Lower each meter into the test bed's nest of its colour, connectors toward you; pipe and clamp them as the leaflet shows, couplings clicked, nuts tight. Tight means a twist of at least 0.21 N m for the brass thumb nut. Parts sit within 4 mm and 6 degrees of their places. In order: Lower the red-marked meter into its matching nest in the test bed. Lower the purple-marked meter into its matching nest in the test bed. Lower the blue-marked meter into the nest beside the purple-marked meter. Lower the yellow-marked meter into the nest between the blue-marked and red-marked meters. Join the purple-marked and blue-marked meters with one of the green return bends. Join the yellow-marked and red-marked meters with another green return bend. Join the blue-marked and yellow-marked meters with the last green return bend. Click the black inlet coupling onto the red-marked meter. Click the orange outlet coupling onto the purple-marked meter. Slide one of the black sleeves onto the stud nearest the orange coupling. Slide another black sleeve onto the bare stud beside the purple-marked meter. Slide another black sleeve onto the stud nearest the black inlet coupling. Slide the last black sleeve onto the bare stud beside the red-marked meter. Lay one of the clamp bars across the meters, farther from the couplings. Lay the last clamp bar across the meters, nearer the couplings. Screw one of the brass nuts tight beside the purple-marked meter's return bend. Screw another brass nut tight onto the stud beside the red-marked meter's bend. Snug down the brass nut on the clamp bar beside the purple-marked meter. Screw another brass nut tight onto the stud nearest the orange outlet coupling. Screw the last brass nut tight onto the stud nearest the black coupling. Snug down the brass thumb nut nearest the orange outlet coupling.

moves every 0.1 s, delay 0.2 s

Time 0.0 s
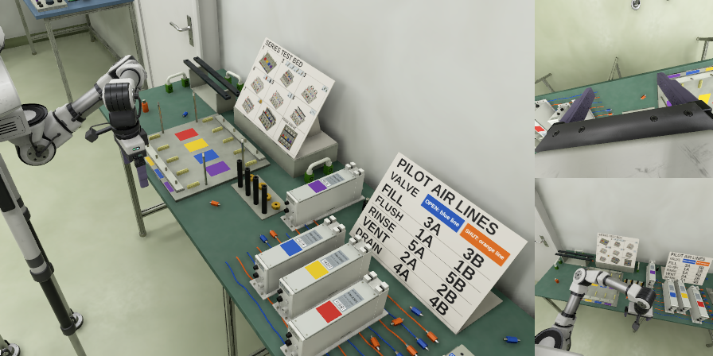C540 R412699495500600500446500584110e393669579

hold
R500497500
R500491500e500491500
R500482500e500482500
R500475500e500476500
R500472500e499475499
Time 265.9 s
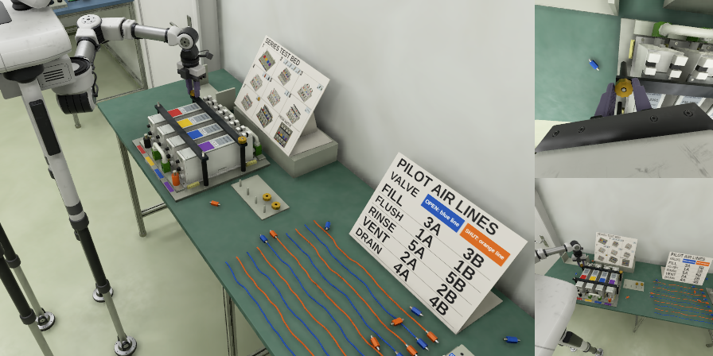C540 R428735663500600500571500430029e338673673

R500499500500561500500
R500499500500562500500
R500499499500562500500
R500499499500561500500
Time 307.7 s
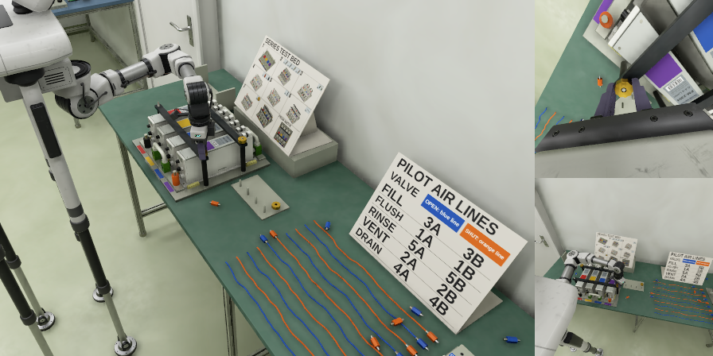C540 R447735563500600500525500597029e413689646

R500499499500542500500
R500499499500519500500
hold
hold
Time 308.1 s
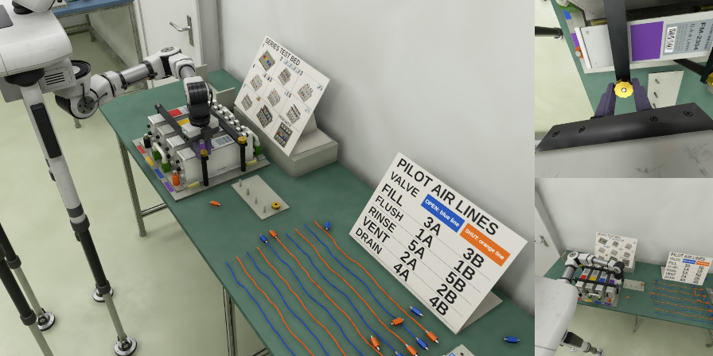C540 R447735563500600500579500561029e413691646

R500499499500500500510
R500499499500500500508
hold
hold
hold
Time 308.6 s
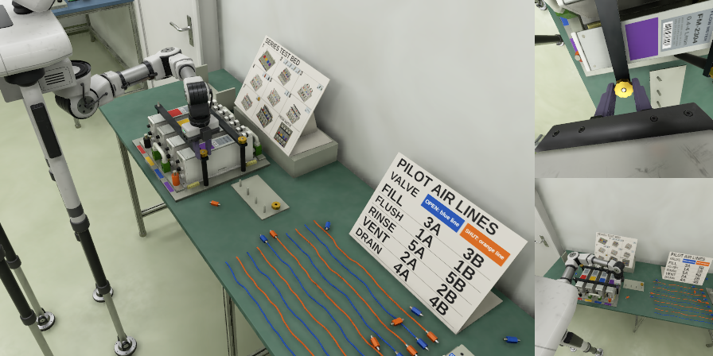C540 R447735563500600500582500557029e413691646

hold
R500500501500498500500
R500500501500480500500
R500500500500457500500
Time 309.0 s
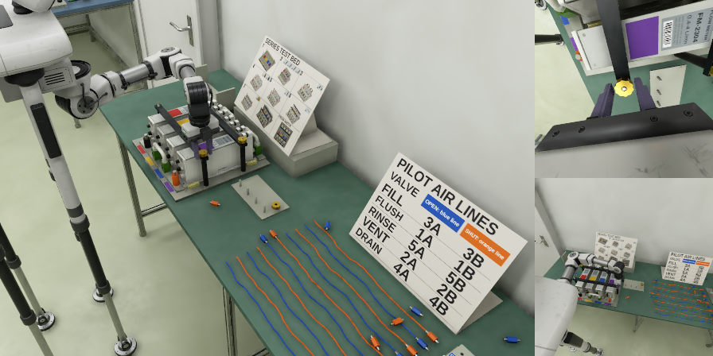C540 R447735563500600500582500558037e413691646

R500500500500443500500
R500500500500439500500
R500500500500439500500e499492500
R500500500500439500500
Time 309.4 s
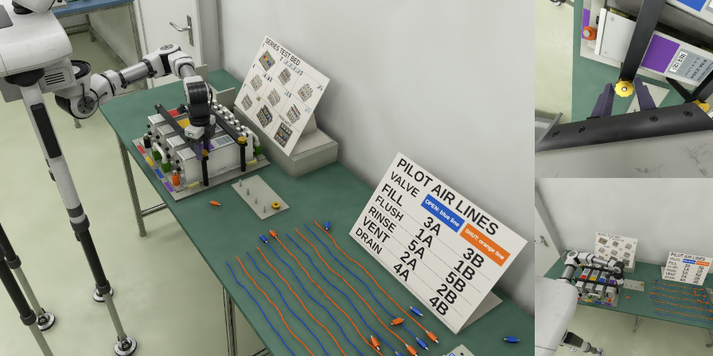C540 R447735563500600500535500594037e413688646

R500499500499439500500
R500499500499438500500
R500500500500439500500
R500500500500439500500
